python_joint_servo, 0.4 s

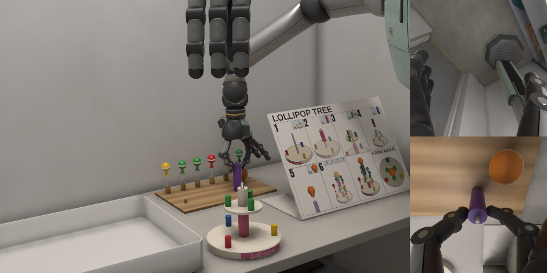R joints 87 64 -123 71 -56 10 -122, 484 -567 89, 0 0 -100, -74 -67 0, 22, tips 0 -22 144, 23 100 132, 0 18 145, -23 101 131. L joints 1 134 14 119 -76 44 -140, 389 401 507, 0 0 -100, 0 -100 0, 126, tips 0 76 145, 23 -74 147, 0 -74 147, -23 -74 147. Torso joints 913. Base. Camera 315 1023 562, 16 -96 -23, -99 -15 -4
right.servo_j([1.517, 1.124, -2.145, 1.239, -0.969, 0.171, -2.132])
right.gripper.move(0.022)
right.move_thumb(0.000, -0.022, 0.144)
right.move_index(0.023, 0.100, 0.132)
right.move_middle(0.000, 0.018, 0.145)
right.move_ring(-0.023, 0.101, 0.131)
left.servo_j([0.013, 2.337, 0.236, 2.079, -1.318, 0.767, -2.441])
left.gripper.move(0.126)
left.move_thumb(0.000, 0.076, 0.145)
left.move_index(0.023, -0.074, 0.147)
left.move_middle(0.000, -0.074, 0.147)
left.move_ring(-0.023, -0.074, 0.147)
torso.move(0.913)
base.move(0.000, 0.000, 0.000)

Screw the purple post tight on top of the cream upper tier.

right.servo_j([1.517, 1.125, -2.145, 1.240, -0.969, 0.170, -2.131])
right.gripper.move(0.005)
right.move_thumb(0.000, 0.001, 0.134)
right.move_index(0.023, 0.096, 0.135)
right.move_middle(0.000, -0.015, 0.128)
right.move_ring(-0.023, 0.096, 0.134)
left.servo_j([0.012, 2.337, 0.236, 2.078, -1.318, 0.768, -2.440])
